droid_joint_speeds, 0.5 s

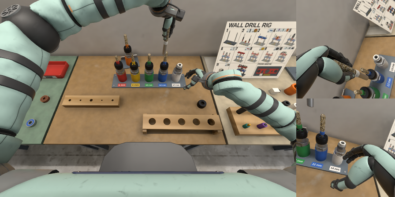R joints 25 56 -31 132 54 -86 113, 441 -181 952, 14 44 -89, 96 -29 0, 56, tips 13 5 105, 20 74 106, 5 74 105. L joints 95 27 -62 83 92 -90 72, 537 -72 1116, -1 1 -100, -87 50 2, 9, tips 13 -28 104, 20 -50 105, 5 -49 106. Torso joints 285. Base. Head 0 56. Camera 106 -2 1396, 49 0 -87, 0 -100 0

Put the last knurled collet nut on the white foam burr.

[-0.82, 0.37, 0.21, -0.28, -0.45, 1.27, -0.67, 0.30, 0.000, 0.000, 0.000, 0.000, 0.000, 0.000, 0.000, 0.000, 0.000, -0.03, -0.77, -0.10, -1.06, -0.39, 0.49, -0.42, 1.00, 0.000, 0.000, 0.000, 0.000, 0.000, 0.000, 0.000, 0.000, 0.000, 0.000, 0.000, 0.000, 0.000, 0.00, 0.00]
